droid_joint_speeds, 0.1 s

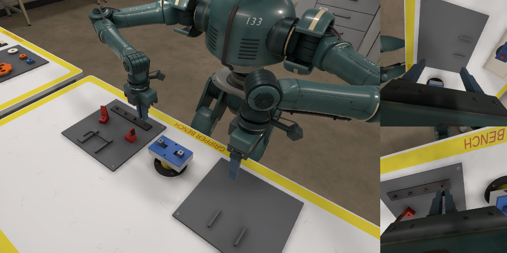R joints 78 53 -90 124 -102 86 -108, 362 -186 865, 0 0 -100, 0 100 0, 8. L joints 96 53 -89 110 -85 95 -33, 429 225 982, 1 0 -100, 100 0 1, 85. Torso joints 366. Base. Camera 825 345 1459, -60 -42 -68, -59 80 3

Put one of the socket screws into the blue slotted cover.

[0.23, -0.25, 0.20, -0.11, 0.32, 0.26, 0.11, 1.00, 0.00, 0.00, 0.00, 0.00, 0.00, 0.00, 0.00, 0.23, 0.000, 0.000, 0.000, 0.00]
